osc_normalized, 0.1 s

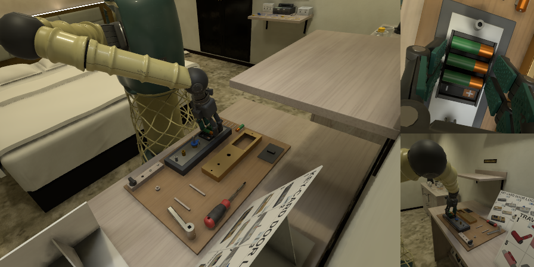R 621 49 75, -10 24 -97, 92 40 0, 60. Base. Camera 1304 -265 620, -74 29 -61, 42 90 -9

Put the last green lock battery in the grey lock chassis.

[0.003, 0.011, 0.054, 0.000, 0.000, 0.042, -0.07, 0.000, 0.000, 0.000]
